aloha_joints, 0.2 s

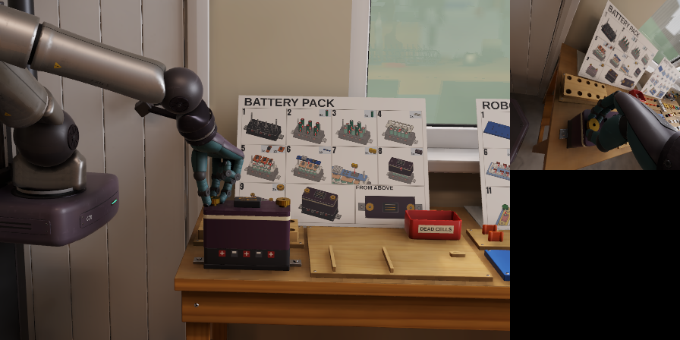R joints 89 51 91 122 -22 47 -60, 385 -5 117, 0 0 -100, 35 94 0, 16, tips 14 30 124, 23 60 125, 5 62 125, -11 42 56, -22 42 51. Torso joints 568. Base. Camera 734 -1326 475, -20 96 -22, 98 20 1
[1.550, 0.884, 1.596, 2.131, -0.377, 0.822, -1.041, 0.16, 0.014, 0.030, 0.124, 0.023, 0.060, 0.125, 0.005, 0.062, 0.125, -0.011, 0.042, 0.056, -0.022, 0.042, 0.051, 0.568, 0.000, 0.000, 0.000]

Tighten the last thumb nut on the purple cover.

[1.664, 0.739, 1.628, 2.233, -0.323, 0.609, -0.835, 0.01, 0.018, 0.059, 0.112, 0.021, 0.045, 0.119, 0.005, 0.046, 0.117, -0.010, 0.042, 0.056, -0.022, 0.042, 0.051, 0.568, 0.000, 0.000, 0.000]
